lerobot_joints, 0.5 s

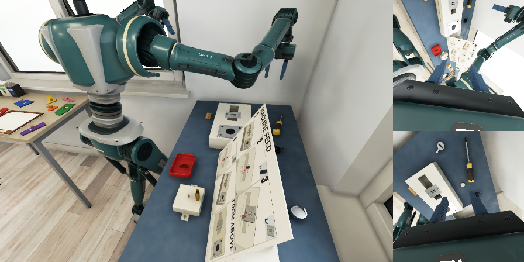R joints 34 73 -9 78 -111 115 172, 381 -592 269, -6 0 -100, -4 -100 0, 50. L joints 88 16 -69 106 118 -62 80, 295 -135 421, -36 -72 -59, 2 -64 77, 55. Torso joints 444. Base. Camera -429 -649 577, 68 39 -62, 45 -89 -7
{"right_j1.pos": 33.7, "right_j2.pos": 73.0, "right_j3.pos": -8.6, "right_j4.pos": 77.6, "right_j5.pos": -111.2, "right_j6.pos": 114.7, "right_j7.pos": 171.9, "right_grip.pos": 46, "left_j1.pos": 88.5, "left_j2.pos": 15.8, "left_j3.pos": -68.8, "left_j4.pos": 105.8, "left_j5.pos": 118.3, "left_j6.pos": -62.1, "left_j7.pos": 79.7, "left_grip.pos": 50, "t1.pos": 444.3, "forward.pos": 0.0, "left.pos": 0.0, "turn_left.pos": 0.0}

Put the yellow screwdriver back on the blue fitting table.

{"done": true}
